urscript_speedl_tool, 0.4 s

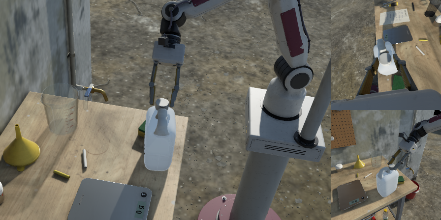R 66 821 1035, -7 70 -71, -99 1 11, 50. Camera 1033, 6 64 77, 100 -9 0

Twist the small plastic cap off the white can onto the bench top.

speedl(in_tool([0.000, -0.011, 0.001, -0.74, 0.01, 0.77]), a=5)
rq_move(166)
